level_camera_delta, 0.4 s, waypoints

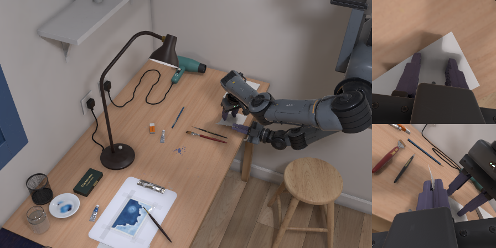R 212 1353 1423, -91 0 41, 26 -76 59, 5. L 192 1373 1522, -10 97 22, 91 0 41, 40. Base. Camera 2139, -1 68 73, 100 1 0

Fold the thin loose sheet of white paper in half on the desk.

R496489509473499512495 L493471503500500500501
